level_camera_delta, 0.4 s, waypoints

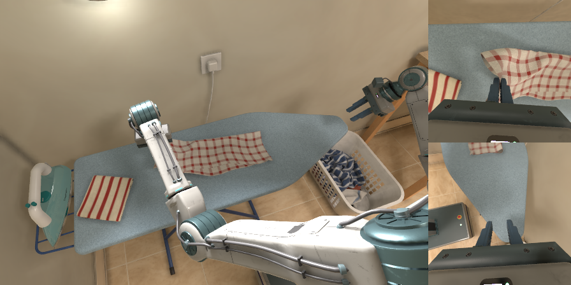R 498 709 618, -52 85 6, -12 -14 98, 30. L -210 736 486, -1 100 9, 98 -1 20, 3. Camera 1714, -2 82 57, 100 2 0

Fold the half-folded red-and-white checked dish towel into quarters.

R500500500 L468488493501500501502
